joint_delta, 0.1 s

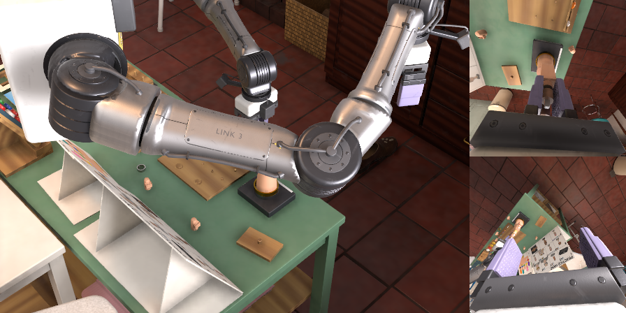R joints 75 21 -56 84 71 -115 54, 590 -122 560, 0 0 -100, 0 -100 0, 94. L joints 49 43 -89 112 51 -78 17, 376 175 221, 0 1 -100, 83 56 0, 17. Torso joints 621. Camera 157 -1083 1350, 9 71 -69, 99 -14 -2

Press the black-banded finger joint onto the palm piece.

L500500500500500500500513
